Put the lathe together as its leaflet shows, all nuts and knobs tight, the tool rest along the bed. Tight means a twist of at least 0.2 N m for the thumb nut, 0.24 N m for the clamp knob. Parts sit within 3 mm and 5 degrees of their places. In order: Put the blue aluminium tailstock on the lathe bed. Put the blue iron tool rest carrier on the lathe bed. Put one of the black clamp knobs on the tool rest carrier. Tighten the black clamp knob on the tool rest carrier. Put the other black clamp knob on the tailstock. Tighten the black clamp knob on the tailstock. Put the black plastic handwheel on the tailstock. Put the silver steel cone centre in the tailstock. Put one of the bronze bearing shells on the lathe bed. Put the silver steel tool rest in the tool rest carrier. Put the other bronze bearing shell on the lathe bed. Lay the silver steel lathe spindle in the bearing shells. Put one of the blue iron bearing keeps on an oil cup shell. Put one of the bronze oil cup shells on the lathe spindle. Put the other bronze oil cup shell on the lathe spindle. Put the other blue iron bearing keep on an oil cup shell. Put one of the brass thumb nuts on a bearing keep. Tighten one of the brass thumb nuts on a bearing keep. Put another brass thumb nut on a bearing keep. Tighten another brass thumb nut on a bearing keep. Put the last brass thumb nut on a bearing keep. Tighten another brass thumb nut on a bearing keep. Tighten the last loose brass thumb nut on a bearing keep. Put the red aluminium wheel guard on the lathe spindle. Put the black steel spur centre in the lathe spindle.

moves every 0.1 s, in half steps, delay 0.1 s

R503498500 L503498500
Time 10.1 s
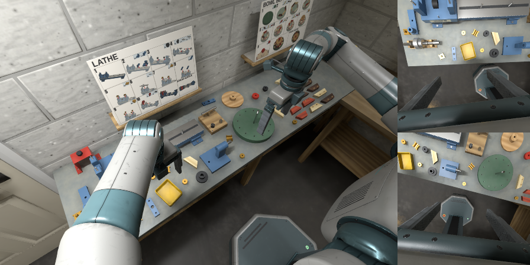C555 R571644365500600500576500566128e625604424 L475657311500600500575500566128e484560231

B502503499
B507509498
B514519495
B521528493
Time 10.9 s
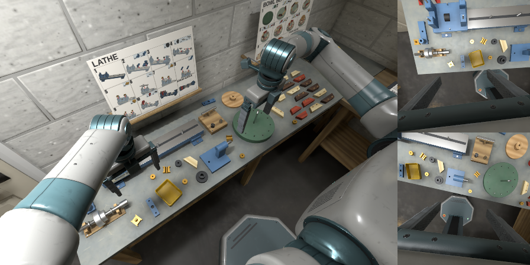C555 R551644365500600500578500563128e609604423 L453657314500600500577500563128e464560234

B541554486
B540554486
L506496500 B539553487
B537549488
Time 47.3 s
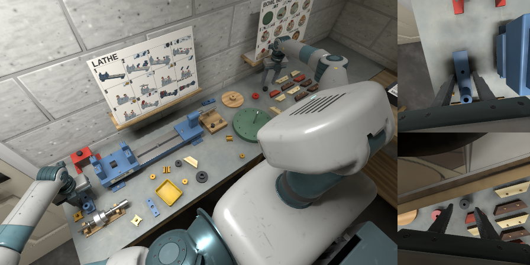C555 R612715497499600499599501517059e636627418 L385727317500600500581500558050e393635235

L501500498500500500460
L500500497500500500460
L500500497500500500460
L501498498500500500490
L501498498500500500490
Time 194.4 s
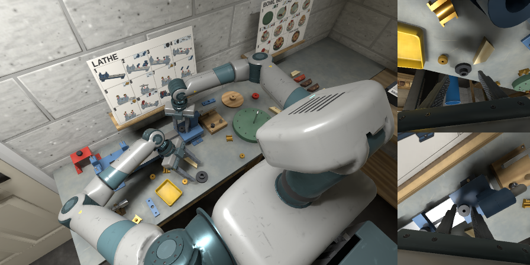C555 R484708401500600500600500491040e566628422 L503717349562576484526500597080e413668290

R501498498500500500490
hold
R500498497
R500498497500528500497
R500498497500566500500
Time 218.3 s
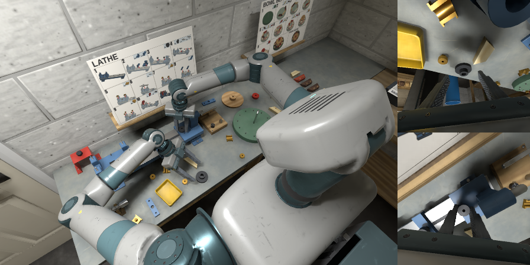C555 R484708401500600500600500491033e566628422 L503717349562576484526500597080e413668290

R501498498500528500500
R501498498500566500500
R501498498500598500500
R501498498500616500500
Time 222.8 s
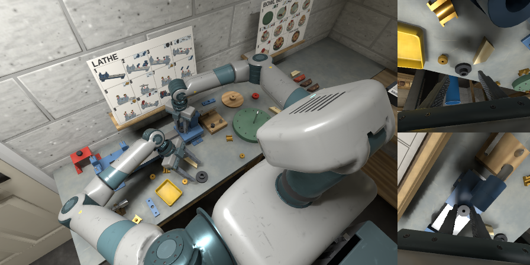C555 R484708401500600500586500449033e566630421 L503717349562576484526500597080e414668290

R500498497500622500500
R500498497500622500500
R500498497500622500500
R500498497500622500500
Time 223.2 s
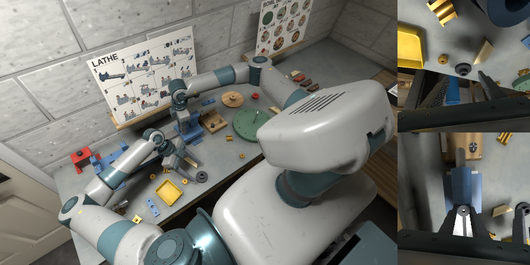C555 R484708401500600500533500406033e566632421 L503717349562576484526500597080e413668290

R501498498500596500500
hold
R501498498502524501500
hold
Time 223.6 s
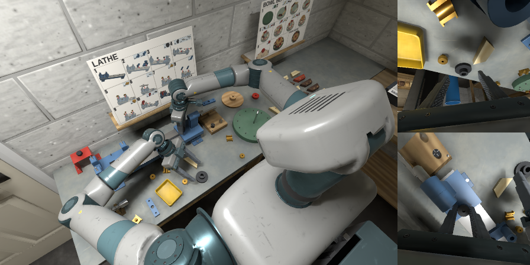C555 R484708401500600500477500403033e567635420 L503717349562576484526500597080e413668290

hold
R500498497500500500500
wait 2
R501498498500500500515
R501498498500500500507
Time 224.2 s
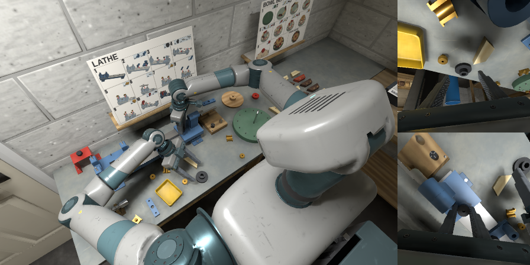C555 R484708401500600500474500404033e567635420 L503717349562576484526500597080e413668290

hold
hold
R501498498500488500500
R501498498500454500500
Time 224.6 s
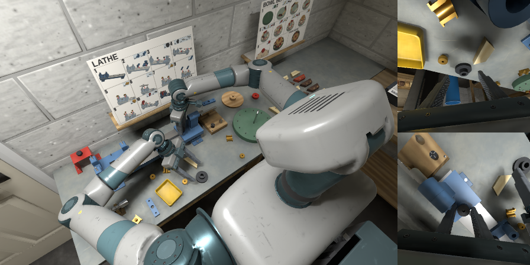C555 R484708401500600500474500403040e567635420 L503717349562576484526500597080e413668290

R501498498500416500500
R501498498500390500500
R501498498500380500500
R501498498500378500500
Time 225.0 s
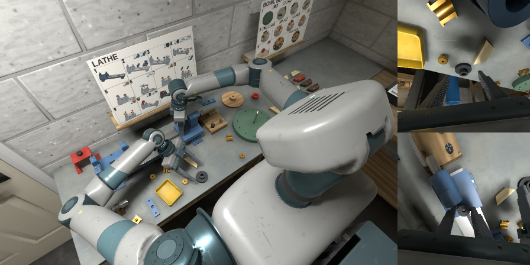C555 R484708401500600500510500401040e566634421 L503717349562576484526500597080e413668290

R501498498500378500500
R501496498499378502500
R501496498499378502500e496480502
R503498497500378500500
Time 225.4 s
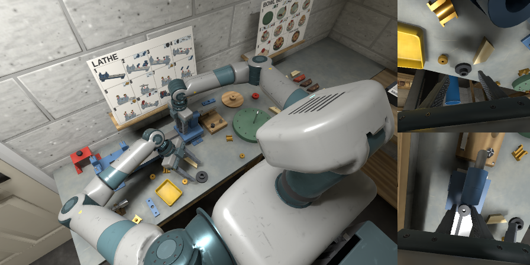C555 R484708401500600500572500430040e566631421 L503717349562576484526500597080e413668290

R503498497500390500500
R501500498500424500500
R501498498
hold
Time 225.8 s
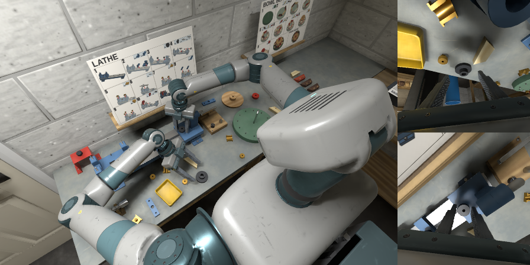C555 R484708401500600500599500486040e566628421 L503717349562576484526500597080e414668290

hold
hold
R501498498500500500489
hold
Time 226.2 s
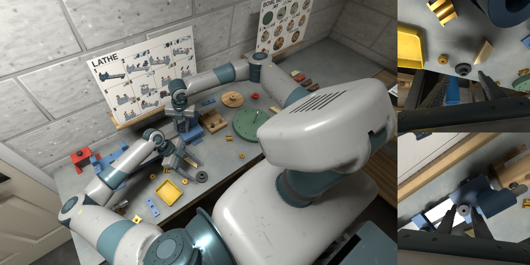C555 R484708401500600500600500491040e566628422 L503717349562576484526500597080e414668290

hold
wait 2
R501500498500528500500
R500498500500566500500
R500500500500600500500
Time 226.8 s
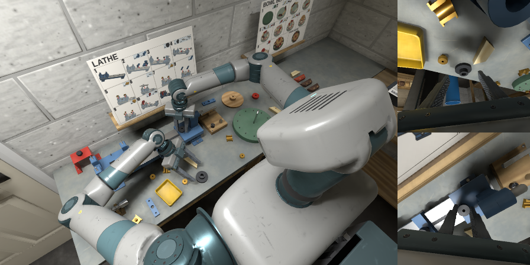C555 R484708401500600500599500489033e566628421 L503717349562576484526500597080e414668290

R501500498500616500500
R501500498500620500500
R501500498500622500500
R501500498500622500500
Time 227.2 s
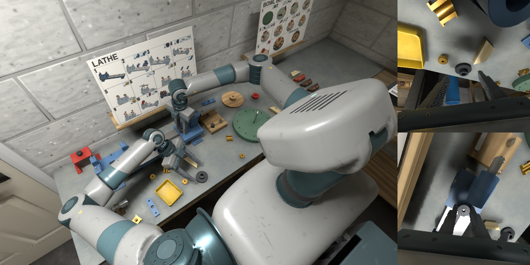C555 R484708401500600500576500435033e566631421 L503717349562576484526500597080e414668290

R501500498500622500500
R501498498500622500500e497514497
R503498497500622500500
R503498497500596500500
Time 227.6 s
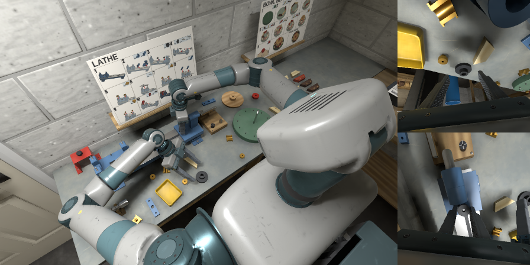C555 R484708401500600500516500401033e567633421 L503717349562576484526500597080e414668290

hold
R503498497500524500500
hold
hold
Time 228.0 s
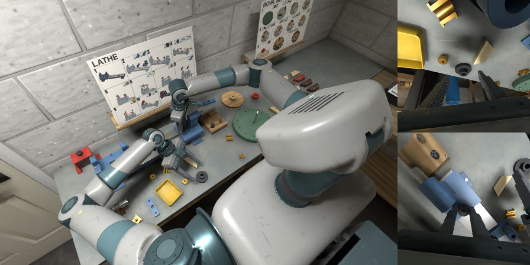C555 R484708401500600500475500403033e567635421 L503717349562576484526500597080e413668290

hold
R503498497500498500514
R503498497500498500507
hold
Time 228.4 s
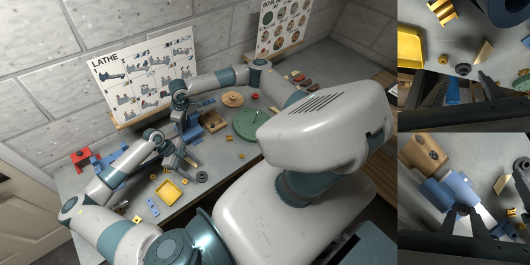C555 R484708401500600500473500404047e567635421 L503717349562576484526500597080e413668290

hold
R500498500500488500500
R501498498500454500500
R501498498500418500500
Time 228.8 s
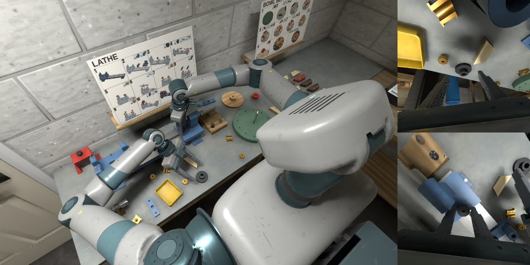C555 R484708401500600500475500403040e567635421 L503717349562576484526500597080e413668290

R503498497500392500500
R501498498500380500500
R501498498500378500500
R501498498500378500500
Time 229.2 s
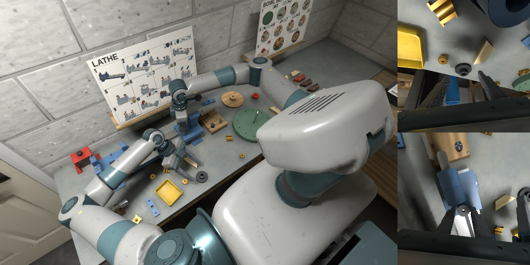C555 R484708401500600500527500404040e567633421 L503717349562576484526500597080e413668290

R501498498500378500500
R501498498500378500500
R501498498500378500500
R501498498500390500500
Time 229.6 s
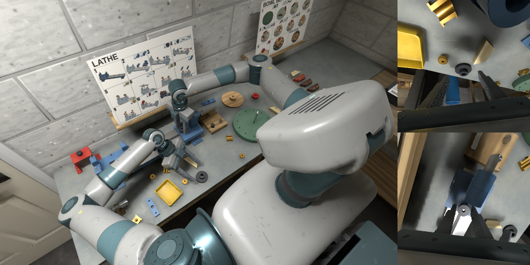C555 R484708401500600500583500444040e566630421 L503717349562576484526500597080e413668290

R501498498500424500500
R501500498500460500500
hold
hold
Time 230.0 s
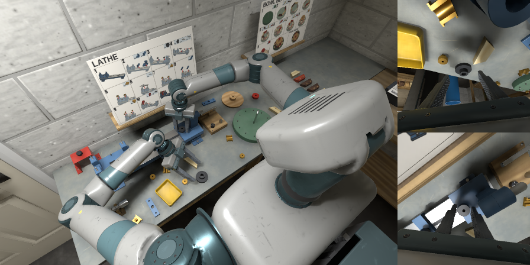C555 R484708401500600500599500490040e566629421 L503717349562576484526500597080e413668290

R501498498
hold
hold
R501498498500500500489
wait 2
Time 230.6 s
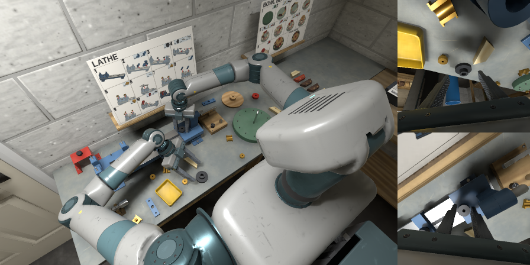C555 R484708401500600500600500491032e566629421 L503717349562576484526500597080e413668290

hold
R501498498502512501500
R501498498502546501500e498500499
R501498498500584500500
R501498498500610500500
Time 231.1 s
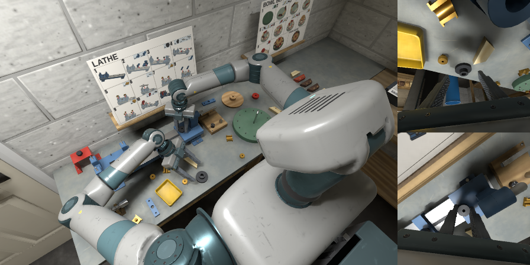C555 R484708401500600500599500484032e566629421 L503717349562576484526500597080e413668290

R500498500500620500500
R501498498500622500500
R501498498500622500500
R501498498500622500500
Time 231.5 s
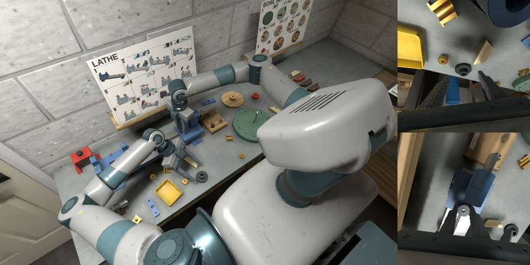C555 R484709401500600500570500428032e566631421 L503717349562576484526500597080e414668290

R501498498500622500500
R501498498500622500500
R501498498500610500500
R501498498500576500500
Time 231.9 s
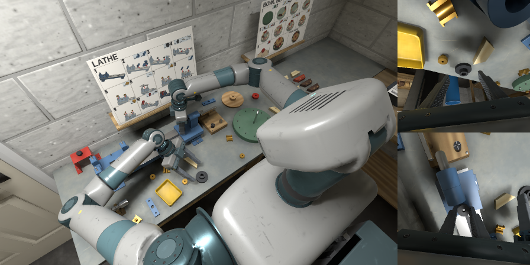C555 R484709401500600500507500400032e566634421 L503717349562576484526500597080e414668290

hold
R501498498502514501500
hold
hold
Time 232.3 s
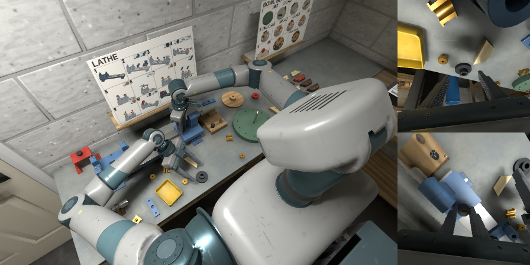C555 R484709401500600500474500403032e567635420 L503717349562576484526500597080e414668290

hold
R501498498500500500508
hold
R501498498500498500500
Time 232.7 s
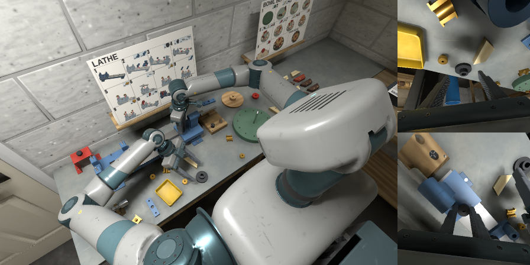C555 R484709401500600500474500403040e567635420 L503717349562576484526500597080e414668290

R503498497500472500500
R503498497500434500500
R503498497500402500500
R501498498500384500500
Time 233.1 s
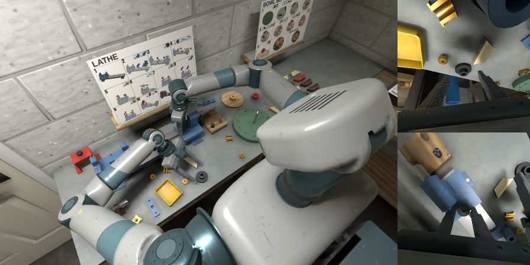C555 R484709401500600500487500401040e567635420 L503717349562576484526500597080e414668290

R500498500500380500500e493478505
R501498498500378500500
R501498498500378500500
R501496498500378500500
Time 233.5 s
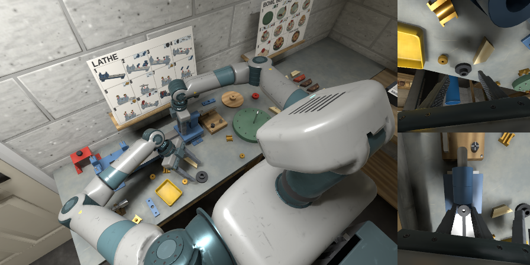C555 R484709401500600500551500414040e566632421 L503717349562576484526500597080e413669290

R501498498500378500500
R501498498500378500500
R501498498500404500500
hold
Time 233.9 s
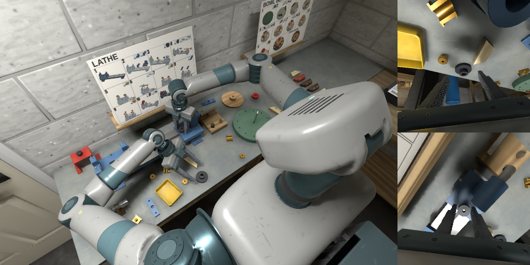C555 R484709401500600500594500467040e566629422 L503717349562576484526500597080e413669290

hold
R503498500500494500500
hold
hold
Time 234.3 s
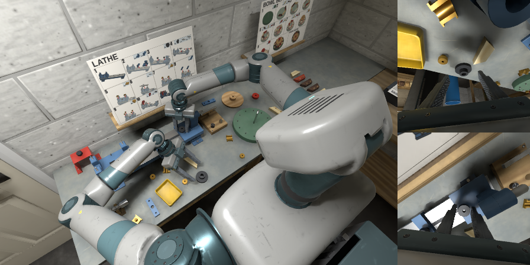C555 R484709401500600500600500491040e566628422 L503717349562576484526500597080e413669290

hold
R501498498500500500490
hold
R500498497500502500500
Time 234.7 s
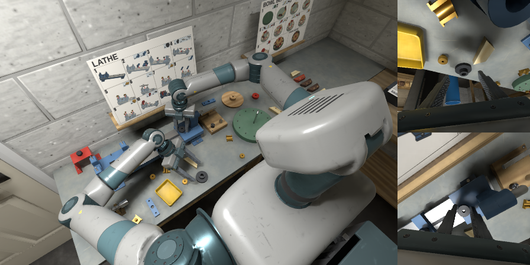C555 R484709401500600500600500491032e566628422 L503717349562576484526500597080e413669290

R500500497500528500500
R501500498500566500497
R501500498500598500500
R501500498500616500500
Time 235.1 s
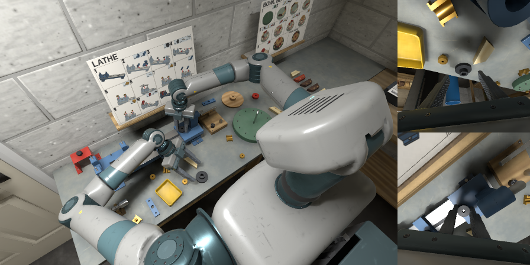C555 R484709401500600500598500478032e566629422 L503717349562576484526500597080e413669290

R501500498500620500500
R500500497500622500500
R500498497502622501500e500512497
R500498497502622501500
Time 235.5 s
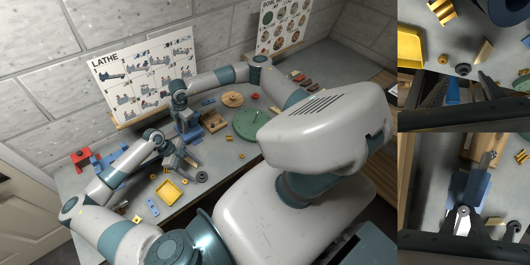C555 R484709401500600500563500423032e566632421 L503717349562576484526500597080e413669290

R500498497500622500500
R500498497500622500500
R501498498500596500500
hold
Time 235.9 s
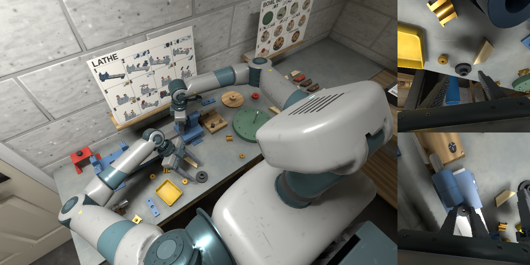C555 R484709401500600500499500400031e566634421 L503717349562576484526500597080e413669290

R501498498500524500500
hold
hold
hold
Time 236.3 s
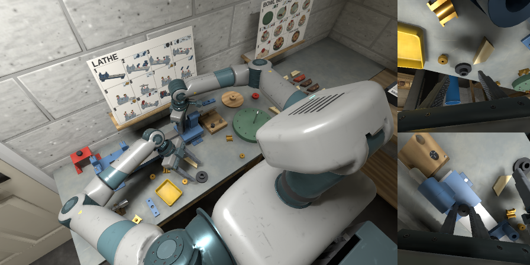C555 R484709401500600500474500403031e567635421 L503717349562576484526500597080e413669290

R501496498502500501509
hold
hold
hold
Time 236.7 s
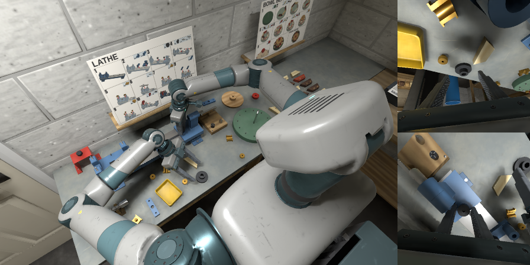C555 R484708401500600500474500404040e567635421 L503717349562576484526500597080e413669290

R501500498500488500500
R501500498500454500500
R501498498500416500500
R501498498500390500500
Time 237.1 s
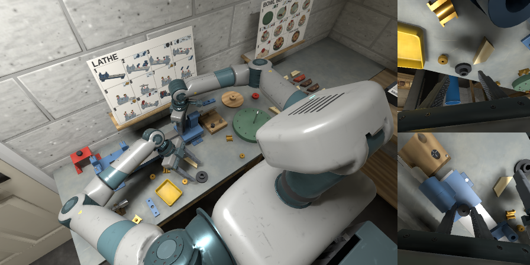C555 R484709401500600500481500402040e567635421 L503717349562576484526500597080e413669290

R501498498500380500500
R501500498500378500500
R501498498500378500500
R501498498500378500500
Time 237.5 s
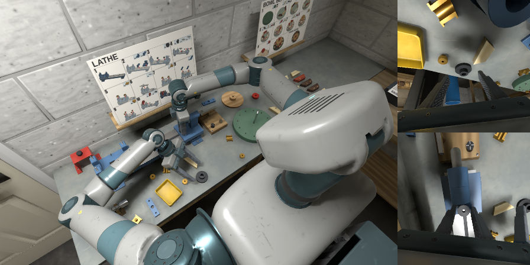C555 R484709401500600500544500410040e566632421 L503717349562576484526500597080e413669290

R501498498500378500500
R503498497500378500500
R501498498500390500500
R501500498500424500500
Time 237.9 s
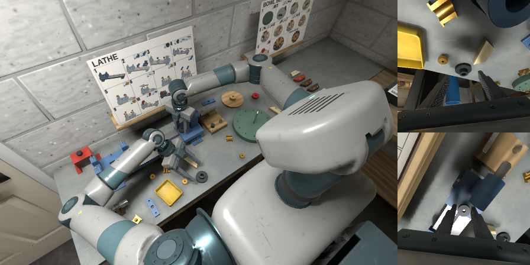C555 R484709401500600500591500459040e566630421 L503717349562576484526500597080e413669290

R501500498
hold
hold
hold
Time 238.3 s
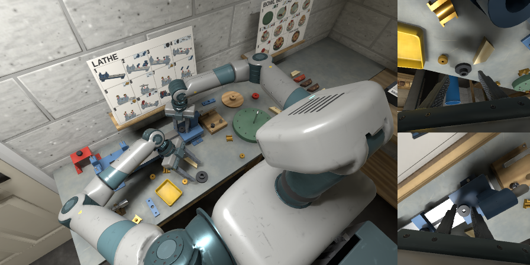C555 R484709401500600500600500491040e566629422 L503717349562576484526500597080e413669290

R501498498500500500460
hold
hold
hold
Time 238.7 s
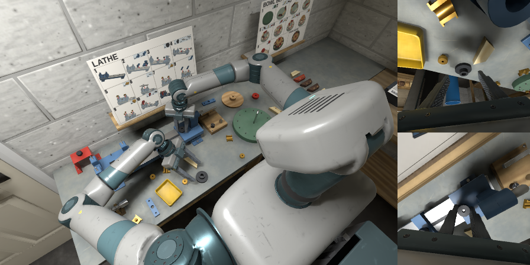C555 R484709401500600500600500491032e566629422 L503717349562576484526500597080e413669290

hold
R501498498500506500500
R501498498500516500500
R501498498500526500500
R500498497500530500500e496498499
R501498498500530500500
